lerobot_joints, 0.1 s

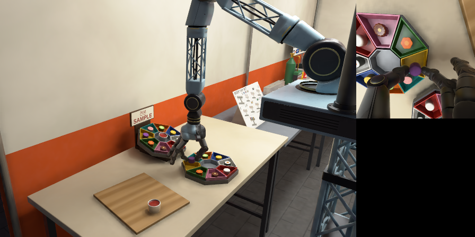R joints -12 56 1 124 -9 -2 -26, 534 107 73, 2 2 -100, 68 73 3, 26, tips 0 -27 176, 30 94 176, 0 23 177, -30 106 172. Torso joints 751. Camera -190 1100 717, 59 -73 -34, -77 -64 1
{"j1.pos": -11.7, "j2.pos": 56.4, "j3.pos": 0.6, "j4.pos": 124.1, "j5.pos": -9.1, "j6.pos": -1.7, "j7.pos": -26.2, "grip.pos": 17, "thumb_x.pos": 0.0, "thumb_y.pos": -26.8, "thumb_z.pos": 175.5, "index_x.pos": 30.3, "index_y.pos": 94.2, "index_z.pos": 175.9, "middle_x.pos": 0.0, "middle_y.pos": 22.9, "middle_z.pos": 177.4, "ring_x.pos": -30.3, "ring_y.pos": 106.2, "ring_z.pos": 171.5, "t1.pos": 750.6}

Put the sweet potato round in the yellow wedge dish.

{"j1.pos": -11.8, "j2.pos": 57.1, "j3.pos": 0.5, "j4.pos": 123.7, "j5.pos": -9.1, "j6.pos": -2.1, "j7.pos": -26.2, "grip.pos": 8, "thumb_x.pos": 0.0, "thumb_y.pos": -20.4, "thumb_z.pos": 174.0, "index_x.pos": 30.3, "index_y.pos": 94.3, "index_z.pos": 175.8, "middle_x.pos": 0.0, "middle_y.pos": 12.1, "middle_z.pos": 174.2, "ring_x.pos": -30.3, "ring_y.pos": 108.3, "ring_z.pos": 170.0, "t1.pos": 750.6}
